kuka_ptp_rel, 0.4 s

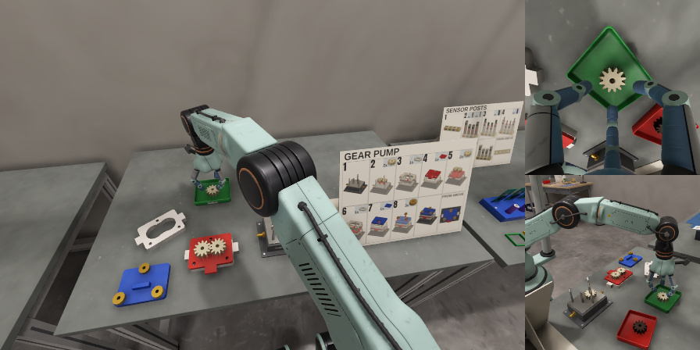R joints -20 49 47 -4 75 100, 606 219 63, -1 -1 -100, 18 -98 0, 53, tips 0 -41 147, 36 21 147, -18 10 147. Torso joints 187. Base. Camera 56 188 619, 69 -19 -70, -27 -96 0

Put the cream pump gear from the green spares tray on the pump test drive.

PTP_REL {A1 0.19, A2 0.31, A3 4.20, A4 -0.10, A5 -5.07, A6 2.32}
